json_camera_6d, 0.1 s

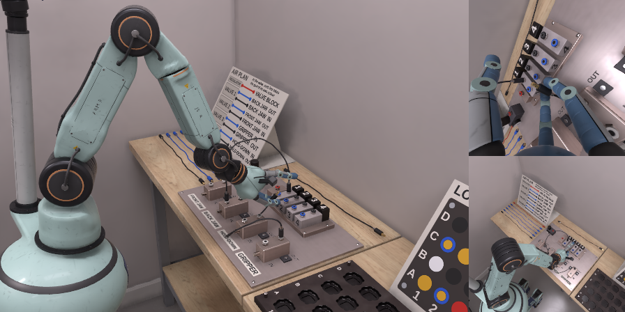R 112 123 1288, 66 48 58, -62 78 5, 56, tips 0 -86 146, 5 -1 150, -16 5 151. Camera 755, -2 -90 -44
{"arm": {"position": [0.112, 0.123, 1.288], "rotation": [0.428, 0.390, -0.815, -0.618, 0.784, 0.051], "gripper": 0.056, "thumb": [0.000, -0.086, 0.146], "index": [0.005, -0.001, 0.150], "middle": [-0.016, 0.005, 0.151]}}

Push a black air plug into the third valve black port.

{"arm": {"position": [0.109, 0.122, 1.278], "rotation": [0.436, 0.390, -0.811, -0.595, 0.801, 0.065], "gripper": 0.056, "thumb": [0.000, -0.086, 0.146], "index": [0.004, -0.001, 0.150], "middle": [-0.015, 0.005, 0.150]}}
